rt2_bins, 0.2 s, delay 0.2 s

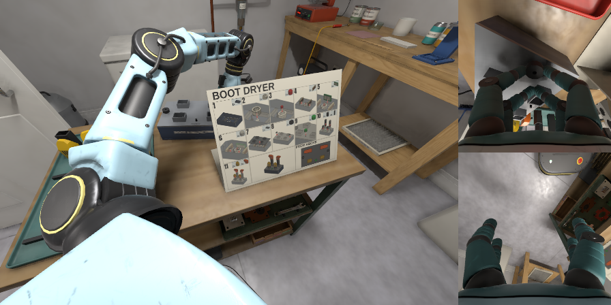R 381 -260 184, 0 0 -100, 0 100 0, 112, tips 19 -66 131, 19 66 131, -19 66 131, -19 -66 131. L 525 449 98, -25 7 -97, -30 -95 0, 21, tips 19 19 130, 19 -19 131, -19 -6 128, -19 5 129. Base. Head 42 48. Camera 112 53 472, 49 45 -75, 67 -74 0

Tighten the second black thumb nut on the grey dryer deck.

0 128 128 128 128 128 128 0 128 128 128 128 128 128 128 128 128 128 128 128 128 128 128 128 128 128 239 128 128 128 128 128 128 128 128 128 128 128 128 128 128 128 128 128
